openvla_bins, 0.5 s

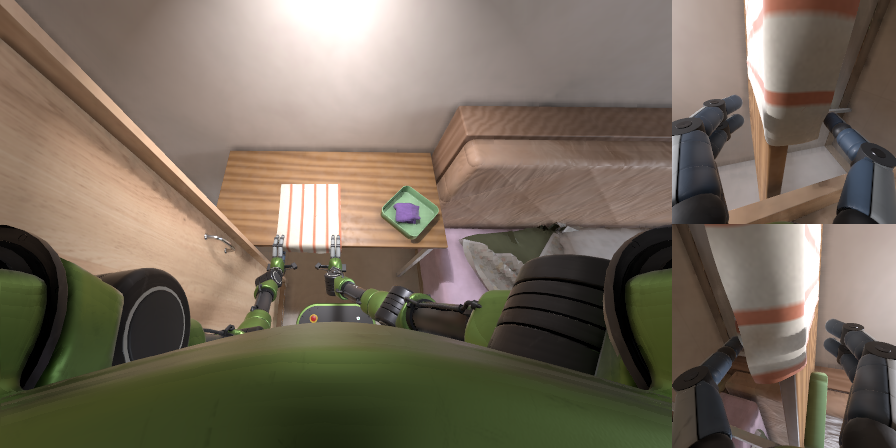R -2 98 1076, 1 -75 67, 0 -67 -75, 90, tips 0 -54 146, 12 53 147, -12 53 147. L -245 97 1078, 1 -74 67, 0 67 74, 89, tips 0 54 145, 12 -53 147, -12 -53 147. Base. Head 0 66. Camera 1789, 0 -41 -91

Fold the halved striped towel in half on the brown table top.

128 128 124 128 126 127 161 128 134 128 128 123 128 128 124 128 128 123 123 130 126 127 161 128 124 128 128 132 128 128 132 128 128 128 128 128 128
